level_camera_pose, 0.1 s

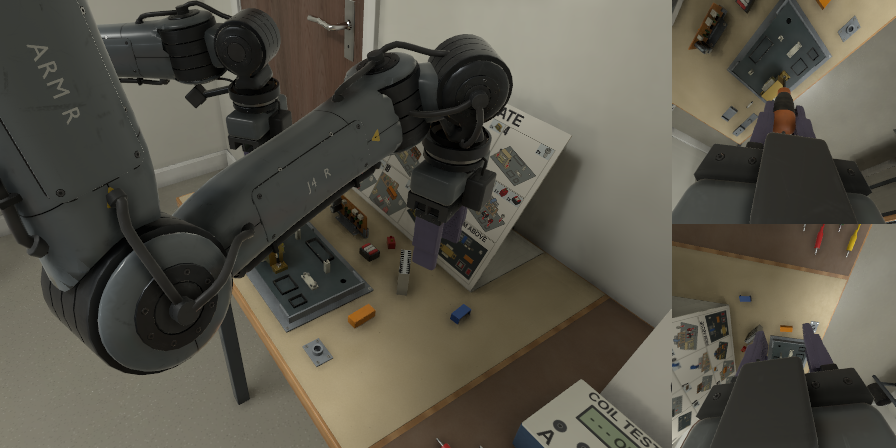R 125 397 450, 0 100 0, -61 0 -79, 52. L -107 423 632, 3 100 -2, -37 0 -93, 28. Base. Camera 630, 0 63 78, 100 0 0
R531599363500600500439500421052 L473606408503600498463500407028 B500500500

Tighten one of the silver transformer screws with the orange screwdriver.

L473605408503600499463500407000
